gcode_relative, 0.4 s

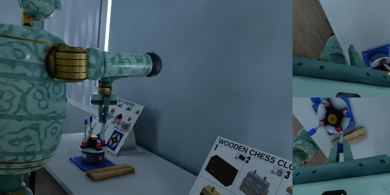R 414 -65 226, 0 -1 -100, 86 -52 0, 11. L 378 303 196, 0 0 -100, 57 -82 0, 42. Base. Camera -598 -941 528, 83 54 -13, 55 -83 10

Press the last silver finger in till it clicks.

T1 G91 G1 X-3.4 Y9.2 Z-7.2 A0.0 B0.0 C0.0 S0.0
